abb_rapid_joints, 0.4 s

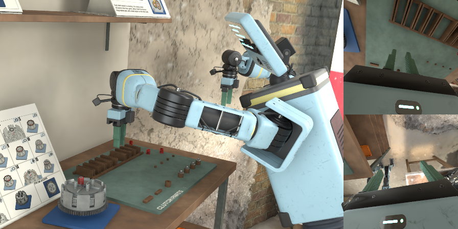R joints 140 70 -91 115 -74 105 -140, 416 -360 191, 0 1 -100, 11 -99 -1, 100. L joints 137 50 -105 89 -77 91 44, 548 328 140, 0 0 -100, 12 -99 0, 25. Torso joints 407. Base. Camera -219 1559 602, 41 -88 -24, -89 -44 9
T_ROB_R: MoveAbsJ [139.5,70.1,-91.4,114.9,-73.8,104.7,-139.6], vmax, fine, tool0;
T_ROB_R: g_MoveTo 100.2;
T_ROB_L: MoveAbsJ [137.3,50.3,-105.3,88.6,-76.8,91.2,43.7], vmax, fine, tool0;
T_ROB_L: g_MoveTo 25.3;
Set_torso [406.7];
Set_base [0.0,0.0,0.0];

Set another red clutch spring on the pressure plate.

T_ROB_R: MoveAbsJ [139.5,70.0,-91.4,114.8,-73.9,104.7,-139.5], vmax, fine, tool0;
Set_base [-0.8,-7.6,-0.3];
